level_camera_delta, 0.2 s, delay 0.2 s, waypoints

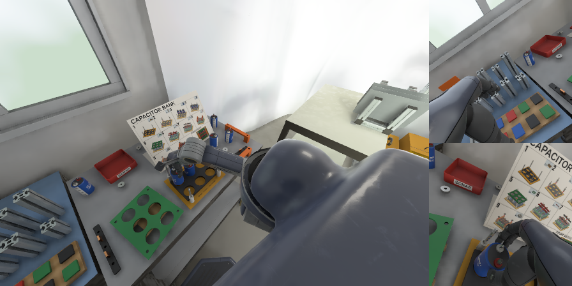R -168 534 362, -11 99 -9, -61 0 79, 42, tips 15 17 124, 24 75 125, 6 74 125, -10 43 56, -22 42 51. L -489 400 -70, 1 98 21, 66 15 -74, 96, tips 15 12 123, 21 -106 124, 4 -106 125, -13 -107 122, -28 -104 102. Base. Head -48 45. Camera 643, 0 70 71, 100 0 0

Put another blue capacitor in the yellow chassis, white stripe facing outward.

R499514501500500500485t503521496i499490498m500491498r500500500l501499501 L500500500499499500500 B500500499
